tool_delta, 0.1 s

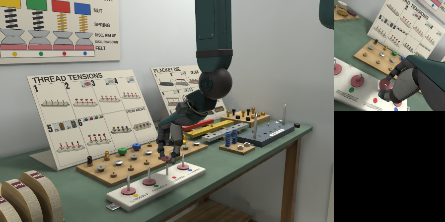R 1 272 739, -13 99 -8, -61 -2 79, 16, tips 15 25 125, 16 68 125, 6 44 67. Camera 341, 0 20 98, 100 0 0

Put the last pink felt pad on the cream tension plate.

R500500503500500500485t501506499i501495499m500500500
